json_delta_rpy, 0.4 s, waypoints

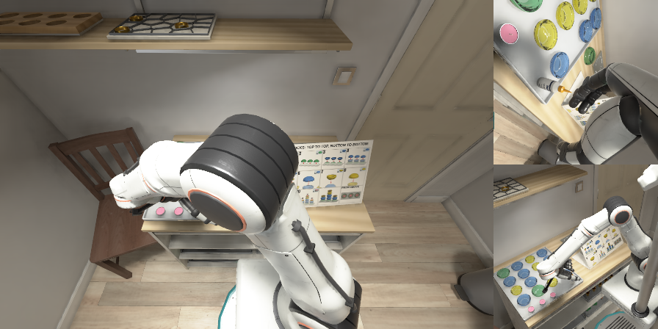R 338 260 183, -31 -69 -65, 95 -19 -25, 66, tips 21 23 177, 33 110 178, 9 110 178, -14 57 94, -30 56 85. Base. Head 0 50. Camera 17 158 828, 64 0 -77, 0 -100 0

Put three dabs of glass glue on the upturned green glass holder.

{"arm": {"position": {"x": -16.2, "y": 1.8, "z": -15.2}, "rotation": {"roll": -8.4, "pitch": 17.1, "yaw": 19.2}, "thumb": {"thumb_x": -0.1, "thumb_y": 0.3, "thumb_z": 0.0}, "index": {"index_x": 0.0, "index_y": 0.2, "index_z": 0.0}, "middle": {"middle_x": 0.0, "middle_y": -0.2, "middle_z": -0.1}, "ring": {"ring_x": 0.0, "ring_y": 0.0, "ring_z": -0.6}, "little": {"little_x": 0.2, "little_y": 0.1, "little_z": 0.0}}, "base": {"forward": 0.1, "left": -0.1, "turn_left": 0.0}}
